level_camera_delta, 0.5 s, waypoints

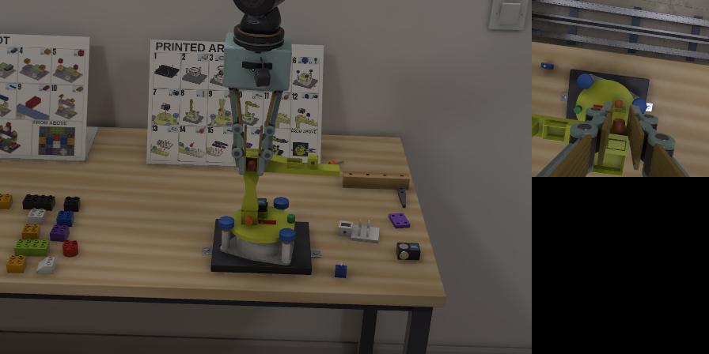R 1 782 1492, -2 100 0, -100 -2 1, 21. Base. Camera 1813, 2 48 88, 100 -4 0

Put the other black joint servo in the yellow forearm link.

R525462482500500500505
